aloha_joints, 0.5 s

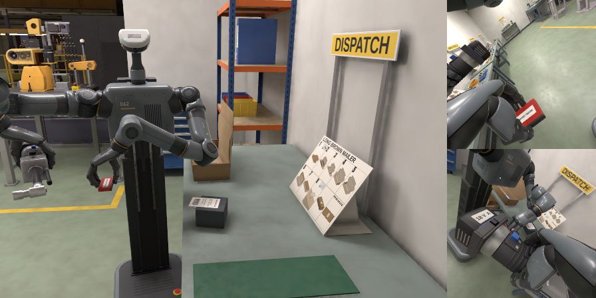R joints 54 85 -35 91 131 -100 -76, 508 -348 1166, 0 0 -100, -26 97 1, 43, tips 17 20 123, 26 79 124, 6 80 125, -16 88 121. L joints 45 14 -48 114 61 -85 -11, 397 -159 1043, 0 -1 -100, 11 99 -1, 40, tips 17 -15 124, 26 -72 125, 6 -72 125, -15 -72 120. Torso joints 725. Base. Camera 1539 -70 1522, -91 28 -31, 30 95 1
[0.792, 0.237, -0.844, 1.997, 1.058, -1.482, -0.196, 0.42, 0.017, -0.015, 0.124, 0.026, -0.072, 0.125, 0.006, -0.072, 0.125, -0.015, -0.072, 0.120, 0.951, 1.478, -0.612, 1.584, 2.295, -1.741, -1.334, 0.45, 0.017, 0.020, 0.123, 0.026, 0.079, 0.124, 0.006, 0.080, 0.125, -0.016, 0.088, 0.121, 0.725, 0.000, 0.000, 0.000]

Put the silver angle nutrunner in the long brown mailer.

[0.788, 0.241, -0.845, 2.009, 1.055, -1.484, -0.191, 0.26, 0.018, -0.033, 0.121, 0.026, -0.063, 0.123, 0.006, -0.067, 0.123, -0.016, -0.070, 0.120, 0.955, 1.486, -0.606, 1.590, 2.303, -1.745, -1.326, 0.29, 0.019, 0.050, 0.114, 0.026, 0.061, 0.121, 0.006, 0.069, 0.122, -0.016, 0.084, 0.121, 0.725, -0.057, -0.007, 0.252]
